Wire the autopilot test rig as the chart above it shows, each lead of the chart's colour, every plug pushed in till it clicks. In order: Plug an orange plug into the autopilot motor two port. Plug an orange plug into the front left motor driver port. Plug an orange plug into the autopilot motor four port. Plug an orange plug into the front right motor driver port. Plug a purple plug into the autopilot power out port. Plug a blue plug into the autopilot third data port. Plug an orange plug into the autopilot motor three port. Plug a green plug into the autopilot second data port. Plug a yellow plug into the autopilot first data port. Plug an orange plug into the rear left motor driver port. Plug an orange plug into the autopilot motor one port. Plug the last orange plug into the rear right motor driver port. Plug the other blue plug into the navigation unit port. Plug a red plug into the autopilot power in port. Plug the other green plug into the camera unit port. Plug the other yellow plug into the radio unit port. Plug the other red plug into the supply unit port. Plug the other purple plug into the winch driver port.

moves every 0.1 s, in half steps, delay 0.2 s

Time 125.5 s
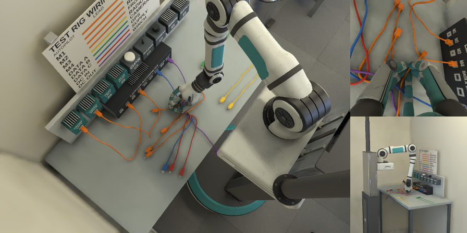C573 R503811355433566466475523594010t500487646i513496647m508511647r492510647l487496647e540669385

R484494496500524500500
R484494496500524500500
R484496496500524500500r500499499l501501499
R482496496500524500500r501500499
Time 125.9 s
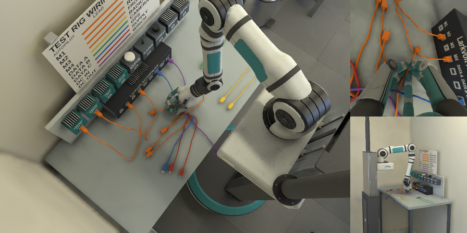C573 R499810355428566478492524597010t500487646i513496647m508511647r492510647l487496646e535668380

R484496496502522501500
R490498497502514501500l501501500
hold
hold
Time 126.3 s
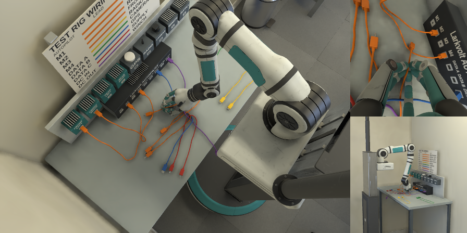C573 R495810355426566489507523597010t500487646i513496647m508511647r492510646l487496646e529669375

Rt500501500i498500500m498498499r501499500l501501500
Rt500505500i495501500m497495499r503497500l504501500
Rl505501500
Rt500505500i494502500m497495500r503496500
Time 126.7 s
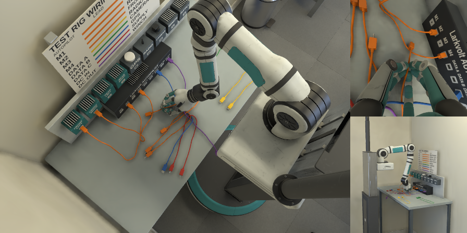C573 R495810355426566490507523597009t500487647i512496647m507510647r493510647l488496647e529669374

Rt500506499i492503501m495493501r504495500l507502501
Rt500507499i491503500r505493501l508503501
Rt500508498i490503498m494491498r506492500l510503499
Rt500510499i490503496m494491496r506490498l511503497
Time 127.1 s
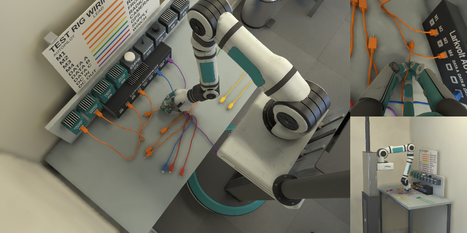C573 R495810355426566490507523597006t500489649i510497651m506509651r494510650l489497651e529669374

Rt500511498r506490496
Rt500510494i487504494m492488494r508488494l514505494
R503496499t500514491i481506490m488483490r512483490l520507490
R503488499499498502500t500516490i477507488m486480488r514480488l523508488
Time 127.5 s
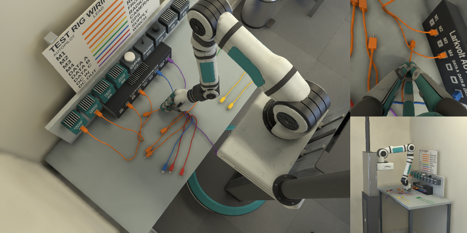C573 R495810355426566490507523597004t500491651i510497652m506509652r494510652l490496652e529669374

R503480499r513480488
R502476501500498500500t500516491r513480488
R500476500500496500500
R501478498500496500500
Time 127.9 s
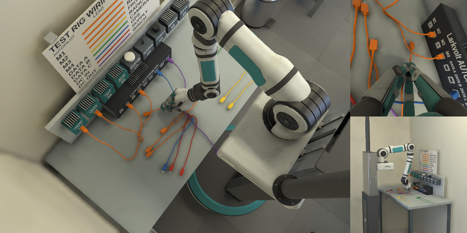C573 R495806355425566489505523597002t500491650i508498651m505507651r495509652l491496651e530665374

R502478501
R502486501500498500500
R503494499
hold
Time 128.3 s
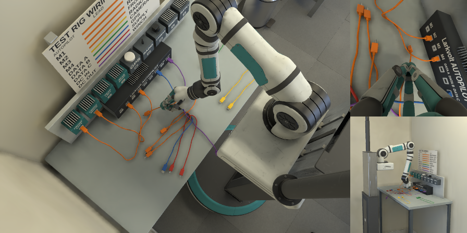C573 R495803355426566487503523597002t500491650i508498651m505507651r495509652l491496651e531661374

hold
R490496502
R479494503500502500500
R477492502
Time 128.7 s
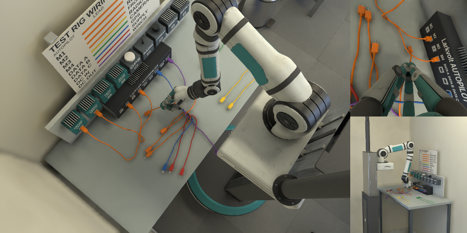C573 R494802355426566487503523597002t500491650i508498651m505507651r495509652l491496651e530661373

R478492500500502500500
R477488502
R477484502500502500500
R479480501500504500500
